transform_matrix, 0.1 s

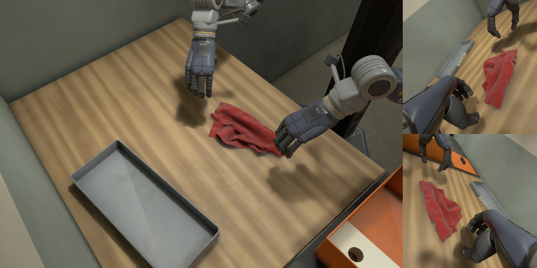R 552 -116 910, 1 2 -100, 72 70 2, 39, tips 15 19 124, 21 74 125, 4 74 126, -13 74 122, -28 75 109. L 502 165 910, 1 -2 -100, -91 42 -2, 40, tips 15 -19 124, 21 -74 126, 4 -74 125, -12 -74 122, -28 -77 110. Base. Camera 927 405 1574, -32 -49 -81, -80 60 -5
right matrix: -0.697 0.717 0.010 0.552 0.717 0.697 0.015 -0.116 0.004 0.018 -1.000 0.910; gripper: 0.039; thumb: 0.015 0.019 0.124; index: 0.021 0.074 0.125; middle: 0.004 0.074 0.126; ring: -0.013 0.074 0.122; little: -0.028 0.075 0.109
left matrix: -0.421 -0.907 0.011 0.502 -0.907 0.421 -0.016 0.165 0.010 -0.016 -1.000 0.910; gripper: 0.040; thumb: 0.015 -0.019 0.124; index: 0.021 -0.074 0.126; middle: 0.004 -0.074 0.125; ring: -0.012 -0.074 0.122; little: -0.028 -0.077 0.110
base: 0.000 0.000 0.000

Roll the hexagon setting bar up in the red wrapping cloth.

right matrix: -0.779 0.626 0.021 0.562 0.626 0.777 0.058 -0.097 0.020 0.058 -0.998 0.904; gripper: 0.023; thumb: 0.015 0.029 0.124; index: 0.021 0.064 0.125; middle: 0.004 0.068 0.126; ring: -0.013 0.067 0.122; little: -0.028 0.070 0.109
left matrix: -0.522 -0.852 0.040 0.512 -0.853 0.520 -0.046 0.151 0.018 -0.059 -0.998 0.904; gripper: 0.024; thumb: 0.015 -0.029 0.124; index: 0.021 -0.066 0.126; middle: 0.004 -0.064 0.125; ring: -0.012 -0.064 0.122; little: -0.028 -0.066 0.110
